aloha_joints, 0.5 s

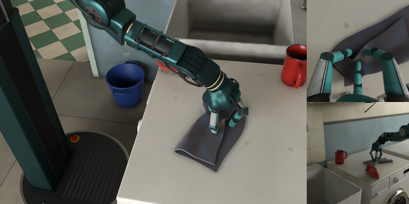R joints 19 46 31 31 -41 133, 660 -151 30, 8 0 -100, -98 -20 -8, 36, tips 0 -26 152, 24 14 153, -22 13 152. Torso joints 771. Camera 672 -850 807, -20 68 -70, 97 22 -7
[0.323, 0.806, 0.549, 0.543, -0.717, 2.317, 0.24, 0.000, -0.026, 0.152, 0.024, 0.014, 0.153, -0.022, 0.013, 0.152, 0.771]

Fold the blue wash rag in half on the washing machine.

[0.315, 0.741, 0.772, 0.463, -0.838, 2.431, 0.18, 0.000, -0.022, 0.152, 0.019, 0.011, 0.153, -0.018, 0.010, 0.153, 0.771]
